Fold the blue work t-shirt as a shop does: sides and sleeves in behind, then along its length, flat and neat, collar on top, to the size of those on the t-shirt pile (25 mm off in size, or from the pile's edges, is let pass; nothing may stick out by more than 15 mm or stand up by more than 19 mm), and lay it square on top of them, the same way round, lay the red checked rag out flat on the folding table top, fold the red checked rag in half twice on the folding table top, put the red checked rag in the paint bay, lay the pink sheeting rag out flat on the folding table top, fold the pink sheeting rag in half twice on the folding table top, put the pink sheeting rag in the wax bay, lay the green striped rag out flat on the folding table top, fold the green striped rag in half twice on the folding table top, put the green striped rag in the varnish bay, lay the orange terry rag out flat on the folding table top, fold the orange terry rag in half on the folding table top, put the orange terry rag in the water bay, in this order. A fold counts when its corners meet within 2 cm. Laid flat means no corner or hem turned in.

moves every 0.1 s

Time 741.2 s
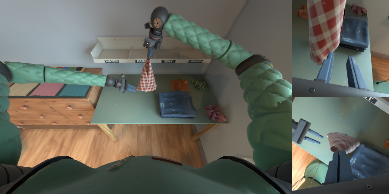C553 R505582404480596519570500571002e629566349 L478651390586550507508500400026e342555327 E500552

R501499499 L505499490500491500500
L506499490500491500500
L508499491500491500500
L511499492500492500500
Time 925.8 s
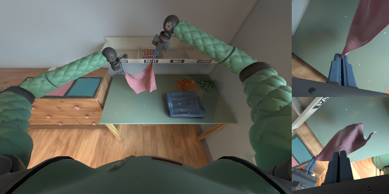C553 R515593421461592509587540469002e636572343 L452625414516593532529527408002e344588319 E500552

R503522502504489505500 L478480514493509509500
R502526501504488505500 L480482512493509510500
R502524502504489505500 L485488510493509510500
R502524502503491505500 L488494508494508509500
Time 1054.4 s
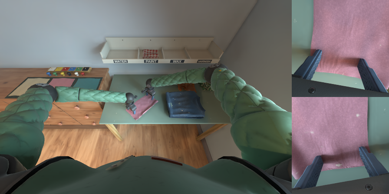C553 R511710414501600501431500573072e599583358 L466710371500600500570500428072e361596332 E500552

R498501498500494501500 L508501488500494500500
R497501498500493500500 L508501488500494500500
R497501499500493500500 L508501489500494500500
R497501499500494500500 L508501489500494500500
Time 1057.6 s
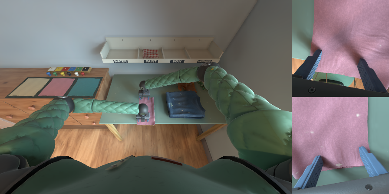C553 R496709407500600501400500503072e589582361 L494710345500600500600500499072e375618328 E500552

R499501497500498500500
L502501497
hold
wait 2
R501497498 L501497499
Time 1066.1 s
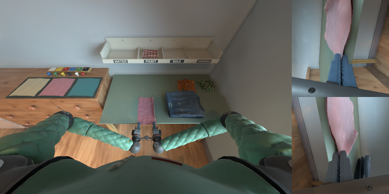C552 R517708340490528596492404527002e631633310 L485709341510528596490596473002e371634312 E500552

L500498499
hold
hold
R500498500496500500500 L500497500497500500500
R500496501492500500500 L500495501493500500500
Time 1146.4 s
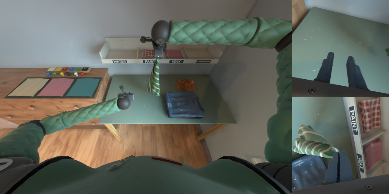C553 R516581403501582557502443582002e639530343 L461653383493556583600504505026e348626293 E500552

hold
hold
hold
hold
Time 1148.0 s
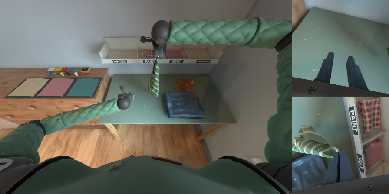C553 R516581403501582557502443582002e639530343 L461653383493556583600504505026e348626293 E500552

hold
hold
hold
hold
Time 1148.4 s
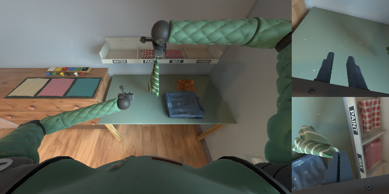C553 R516581403501582557502443582002e639530343 L461653383493556583600504505026e348626293 E500552

hold
hold
hold
hold
hold
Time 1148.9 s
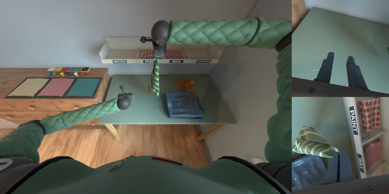C553 R516581403501582557502443582002e639530343 L461653383493556583600504505026e348626293 E500552

hold
hold
hold
hold
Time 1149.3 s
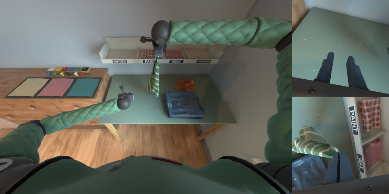C553 R516581403501582557502443582002e639530343 L461653383493556583600504505026e348626293 E500552

hold
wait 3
L502499498
L507500495
L514502491501500499500e511508506
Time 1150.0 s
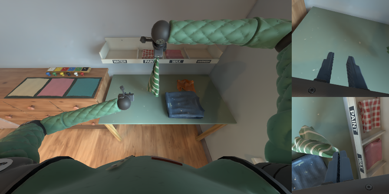C553 R516581403501582557501443582002e639530343 L463654383493556583600504505026e349627293 E500552

R501498499 L522504488e516512507
L528506486501501499500e521517506
L531507487502501498500e523519506
L531507490502501498500e524518507
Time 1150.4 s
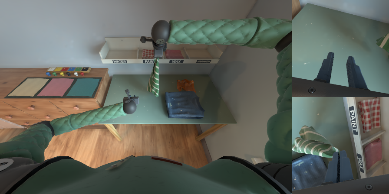C553 R516581403501582557502443582002e639530343 L474657377495554584600502504026e356633295 E500552

L529505494502501499500e524516508
L529505496501501499500e523515508
L530506498501501499500e526514510
L530505500501501500500e526513511
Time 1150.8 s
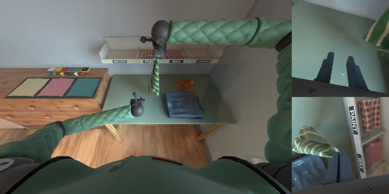C553 R516581403501582557502443582002e639530343 L487660376497553585600500503026e367641298 E500552

L529504501501502500500e526511511
L529504501e526511511
L529503501502501500500e526510511
L527503502502501500500e525508511
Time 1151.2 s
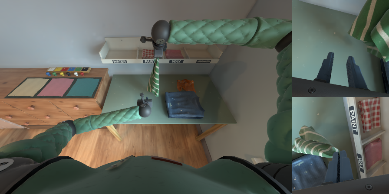C553 R516581403501582557502443582002e639530343 L499662377499551586600500501026e378645302 E500552

L521502503501501500500
L515502503
L508500501
hold
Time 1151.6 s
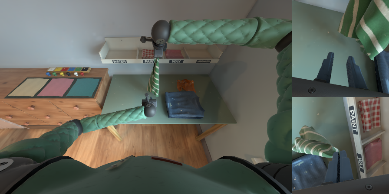C553 R516581403501582557502443582002e639530343 L506663378500551586600500500026e384648304 E500552

hold
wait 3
L498498499
hold
hold
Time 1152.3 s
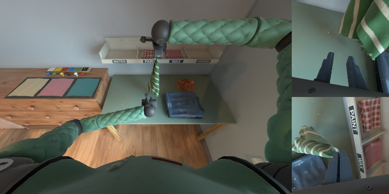C553 R516581403501582557502443582002e639530343 L506663378500551586600500500026e384648304 E500552

hold
hold
L497499498500504500500
L495498498500508500500
L492496500500512500500
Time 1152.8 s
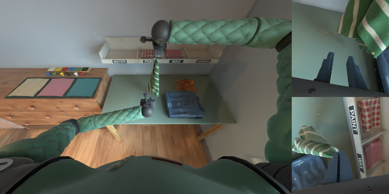C553 R516581403501582557502443582002e639530343 L505663378507551586600500492026e380646304 E500552

L491495501500515500500e468476504
L490496502500516500500e466473505
L491496502500516500500e468473503
L492496502499516500500e469472503
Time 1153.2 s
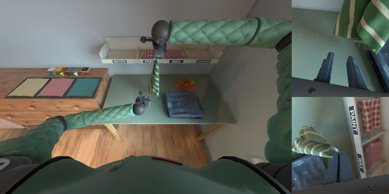C553 R516581403501582557502443582002e639530343 L501662379526551582595501469026e366635304 E500552

L493496502499516500500e471471504
L493496502499517500500e473471505
L494496502499517500500e476470506
L495496503500516500500e479470508
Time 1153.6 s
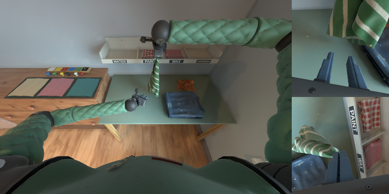C553 R516581403501582557502443582002e639530343 L498660381546552572584501446026e354623305 E500552

L496496503500516500500
L497496503499517500500
L497496504499517500500
L497496504500516500500
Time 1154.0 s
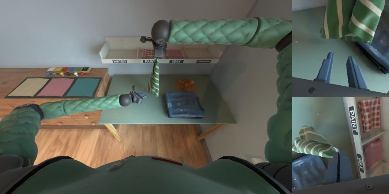C553 R516581403501582557502443582002e639530343 L497659383562552559569500428026e346610309 E500552

L498496504500517500500
L498496505499517500500
L498497506499516501500
L499498505500515501500
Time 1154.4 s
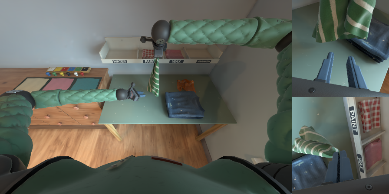C553 R516581403501582557501443582002e639530343 L496658385574553542550500413026e343592317 E500552

L499497505500513500500
L500497505500512500500
L500498504499512501500
L500497505499512501500
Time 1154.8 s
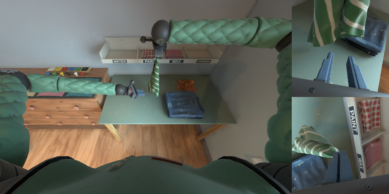C553 R516581403501582557501443582002e640530343 L495658388580552528533500406026e347572329 E500552

L500497506500512501500
L500498507500514501500
L500497508500514501500
L500497507500511501500
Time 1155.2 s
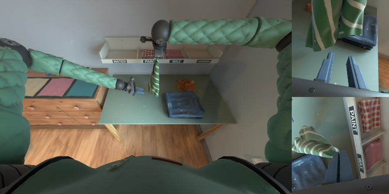C553 R516581403501582557502443582002e639530342 L494657391584553512514500401026e360546343 E500552

L501498503499508501500
L501499500499504501500
L500499498
hold
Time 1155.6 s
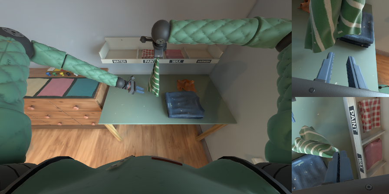C553 R516581402501582557502443582002e639530342 L494657392584553507509500400026e366539348 E500552

hold
hold
hold
L502499499
L502499499
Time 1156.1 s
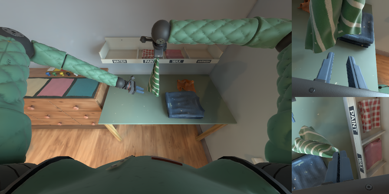C553 R516581402501582557502443582002e639530342 L495657392584553507509500400026e367539348 E500552

hold
hold
L501497497501497500500
L502496494501493499500
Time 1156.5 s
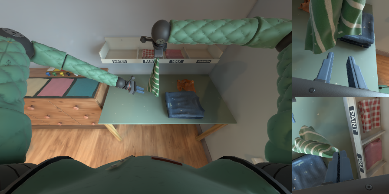C553 R516581402501582557502443582002e639530342 L495657392584553509511500401026e365540347 E500552

L501495491501489498500
L500493490501486498500
L500491490500486498500
L501490492500488498500
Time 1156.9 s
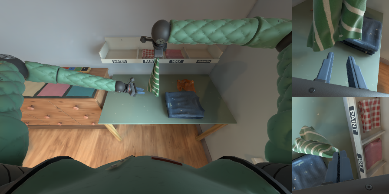C553 R516581402501582557501443582002e640530342 L496654389582551525529500404026e350561334 E500552

L502490493501487499503e482556470
L502490494501487499500e488554471
L502489494501486498500e492549473
L502487495502485497495e497545476
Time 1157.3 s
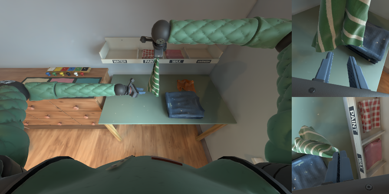C553 R516581403501582557501443582002e640530343 L496650386576550541547500412029e342584320 E500552

L502485496502484497500e501546477
L503483496502483497500
L504481497504483497500
L505479498505484497500
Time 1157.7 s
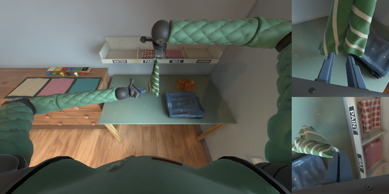C553 R516581403501582557501443582002e640530343 L497643385566546560567501426024e343602310 E500552

L507478498506484496500
L510476498506484496500
L511475498506484496503e527533502
L513474498506483496500e531531507
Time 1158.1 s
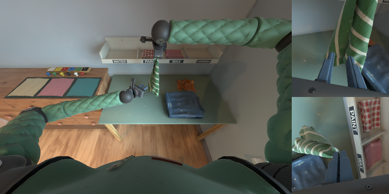C553 R516581403501582557502443582002e639530343 L499633385552537577583502444025e351617307 E500552

L514472499506483496500
L513475500505486497495
L511480499504489497500
L507487499502493498500
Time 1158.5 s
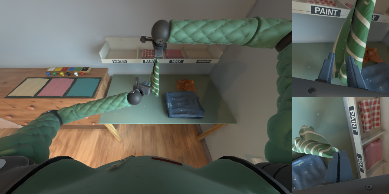C553 R516581403501582557502443582002e639530343 L504624386535529589593500463022e363628310 E500552

L503493499
L501497499
hold
hold
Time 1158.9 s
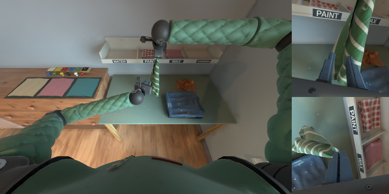C553 R516581403501582557502443582002e639530343 L505622386533528590594500466022e366630311 E500552

hold
hold
L503494500500497500500
L505490501500495500500
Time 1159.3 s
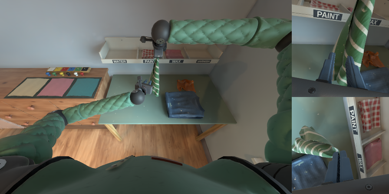C553 R516581403501582557502443582002e639530343 L506621386531528591595499468022e368630312 E500552

L509486503500492501500e524504516
L510484505500490501505e531505519
L510484506500489500500e534507518
L508486506499489500500
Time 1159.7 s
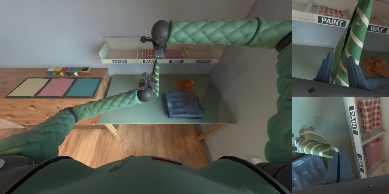C553 R516581403501582557502443582002e639530343 L510615389517529594598500482027e379633318 E500552

L506486507499490500497
L504488507499491500500
L503490507500493500500
L503492507500494500500
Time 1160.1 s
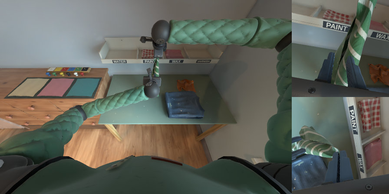C553 R516581403501582557502443582002e639530343 L512611392505530595600500494024e390635323 E500552

L502494508499495500500
L500495508499496500500
L499497507500497500500e506496507
L499499505
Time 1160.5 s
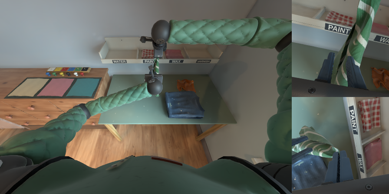C553 R516581403501582557502443582002e638530343 L512610396500531595600500500024e395635326 E500552

L499498504
L499498504
L499499504
L500499504
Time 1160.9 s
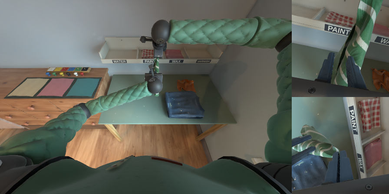C553 R516581403501582557502443582002e639530343 L512610399500531595600500500024e395634327 E500552

L500499503
hold
L499499499
hold
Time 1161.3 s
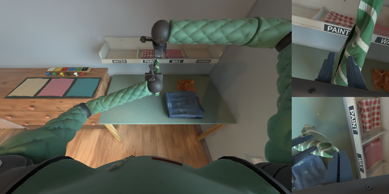C553 R516581403501582557502443582002e639530343 L513610399500531595600500500024e396634327 E500552

hold
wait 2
L498498499
hold
L498498498
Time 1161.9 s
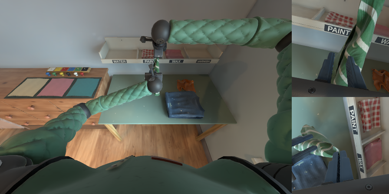C553 R516581403501582557502443582002e639530343 L512610399500531595600500500024e395634327 E500552

hold
hold
L499499499
hold
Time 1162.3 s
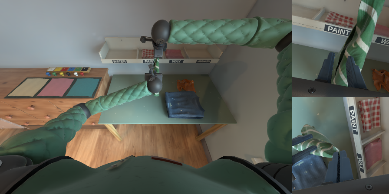C553 R516581403501582557502443582002e639530343 L512610399500531595600500500024e395634327 E500552

hold
hold
hold
hold
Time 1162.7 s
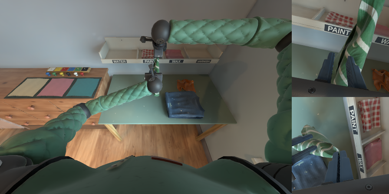C553 R516581403501582557502443582002e639530343 L512610399500531595600500500024e395634327 E500552

hold
hold
hold
hold
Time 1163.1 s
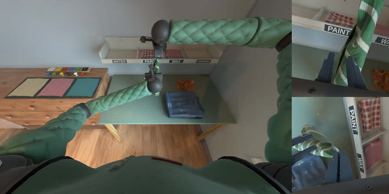C553 R516581403501582557502443582002e639530343 L512610399500531595600500500024e395634327 E500552

hold
hold
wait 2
L498498498
L497497497
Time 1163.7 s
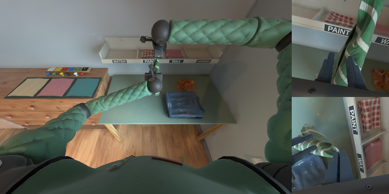C553 R516581403501582557502443582002e639530343 L512610399500531595600500500024e395634326 E500552

L496496497
L495496498
hold
L497498499
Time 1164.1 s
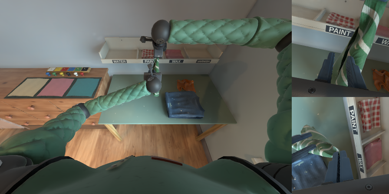C553 R516581403501582557502443582002e639530343 L511609399500531595600500500024e394634326 E500552

L498499500
L499499502
L499499504
L499499504
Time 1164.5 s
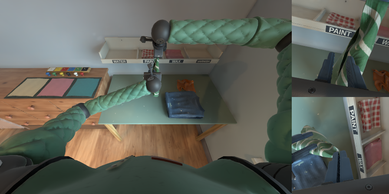C553 R516581403501582557502443582002e639530343 L511609400500531595600500500024e394634326 E500552

L499499504
L498499503
L498499501
hold
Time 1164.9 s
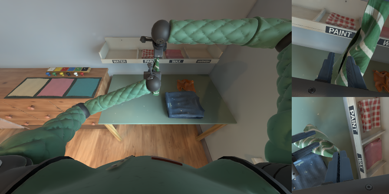C553 R516581403501582557502443582002e639530343 L510609402500531595600500500024e394634326 E500552

hold
hold
hold
hold
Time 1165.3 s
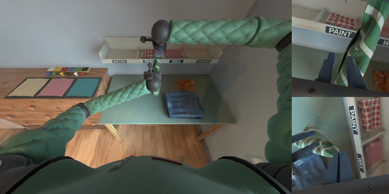C553 R516581403501582557502443582002e639530343 L510609402500531595600500500024e394634326 E500552

hold
hold
hold
hold
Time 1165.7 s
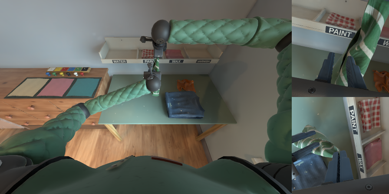C553 R516581403501582557502443582002e639530343 L510609402500531595600500500024e394634326 E500552

hold
hold
hold
hold
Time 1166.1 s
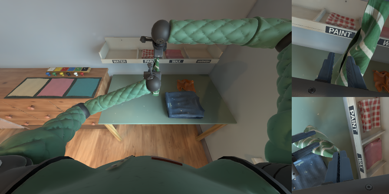C553 R516581403501582557502443582002e639530343 L510609402500531595600500500024e394634326 E500552

hold
hold
hold
hold
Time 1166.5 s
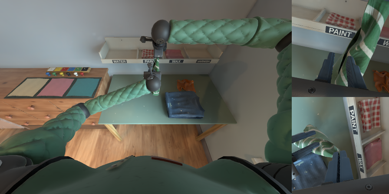C553 R516581403501582557502443582002e639530343 L510609402500531595600500500024e394634326 E500552

hold
hold
hold
hold
hold
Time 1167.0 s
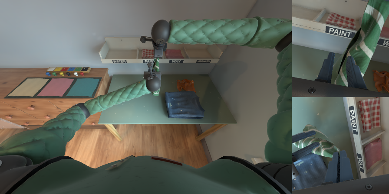C553 R516581403501582557502443582002e639530343 L510609402500531595600500500024e394634326 E500552

hold
hold
hold
hold
